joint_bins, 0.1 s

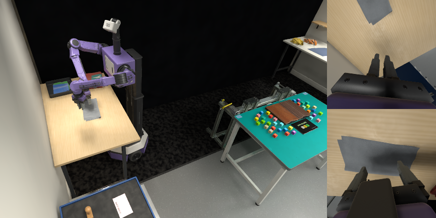R joints 115 6 46 112 -63 -50 98, 371 -4 894, 0 4 -100, 8 -100 -4, 88. L joints 135 48 40 105 92 87 -128, 488 262 1060, -4 -1 -100, -62 79 2, 16. Torso joints 810. Base. Camera 761 1651 2219, -47 -60 -65, -83 56 8

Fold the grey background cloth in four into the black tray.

128 123 128 125 133 127 136 239 133 130 127 129 126 132 118 44 128 128 128 128
